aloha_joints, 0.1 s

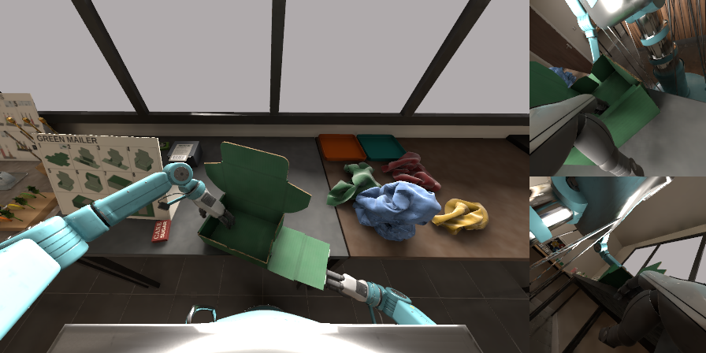R joints -6 28 -21 53 -36 83 36, 246 -185 780, 31 79 -53, 19 49 85, 54, tips 15 13 125, 21 81 126, 4 81 125. L joints 47 37 -61 82 88 -74 -79, 418 174 871, 4 7 -100, 34 94 7, 89, tips 15 5 124, 21 -99 125, 4 -98 126. Torso joints 399. Base. Head 0 49. Camera 117 0 1453, 66 0 -75, 0 -100 0
[0.827, 0.652, -1.064, 1.437, 1.528, -1.286, -1.376, 0.92, 0.015, 0.005, 0.124, 0.021, -0.099, 0.125, 0.004, -0.098, 0.126, -0.096, 0.482, -0.366, 0.916, -0.628, 1.444, 0.637, 0.56, 0.015, 0.013, 0.125, 0.021, 0.081, 0.126, 0.004, 0.081, 0.125, 0.399, 0.000, 0.000, 0.000, 0.002, 0.850]

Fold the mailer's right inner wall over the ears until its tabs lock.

[0.828, 0.640, -1.084, 1.428, 1.497, -1.283, -1.361, 0.96, 0.015, 0.005, 0.124, 0.021, -0.099, 0.125, 0.003, -0.106, 0.126, -0.096, 0.485, -0.365, 0.918, -0.626, 1.444, 0.640, 0.56, 0.015, 0.013, 0.125, 0.021, 0.081, 0.126, 0.004, 0.081, 0.125, 0.398, 0.000, 0.000, 0.000, 0.004, 0.849]
